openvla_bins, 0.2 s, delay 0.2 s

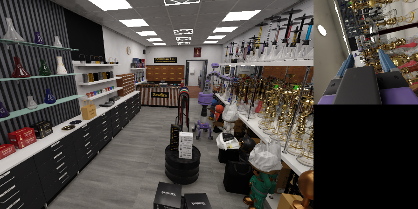R 1771 -515 3003, 84 27 -46, -11 93 35, 75. Base. Camera 1003, -1 -96 -27

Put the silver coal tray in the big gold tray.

136 138 123 128 128 128 204 128 128 128
